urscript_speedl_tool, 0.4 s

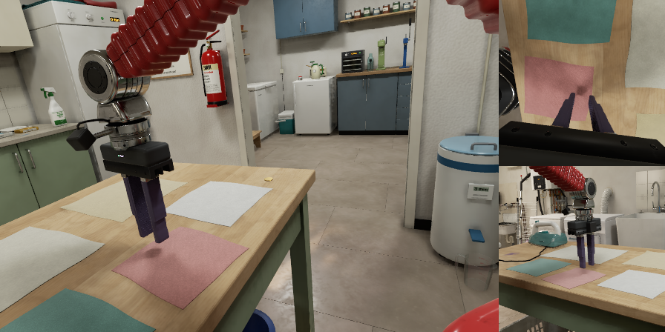R -205 266 483, 0 100 0, -82 0 58, 34. Camera 1163, -3 32 95, 99 11 0

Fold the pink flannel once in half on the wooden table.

speedl(in_tool([-0.003, 0.000, 0.023, 0.00, 0.00, 0.00]), a=5)
rq_move(187)
